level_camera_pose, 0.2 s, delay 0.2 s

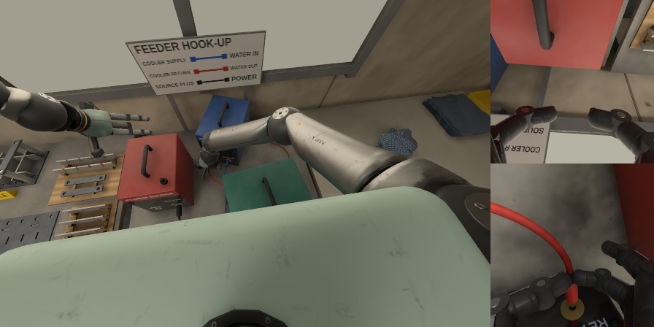R -192 795 385, -21 95 23, -95 -26 19, 0, tips 0 -10 127, 23 41 150, 0 8 132, -23 44 151. L -437 457 358, -7 87 49, -99 0 -15, 30, tips 0 25 129, 23 -103 129, 0 -23 130, -23 -102 129. Base. Camera 846, 0 89 45, 100 0 0
R452699346479595523405474519000t500500500i500500500m500500500r500500500 L391614340493587549401500485030t500500500i500500500m500500500r500500500 B500500500

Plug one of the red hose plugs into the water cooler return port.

R454698352480594526406474520000t500507496i500496499m500486490r500496498
